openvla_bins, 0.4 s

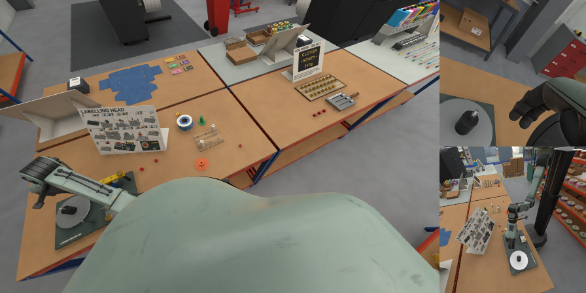R -683 201 652, -1 50 87, -100 -3 1, 96, tips 20 -1 149, 31 114 150, 9 114 150, -13 48 79. Base. Head -26 59. Camera 859, 0 -51 -86

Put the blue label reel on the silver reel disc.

202 87 164 127 142 151 255 128 122 127 128 134 127 128 134 128 128 128 128 128 128 128 128 128
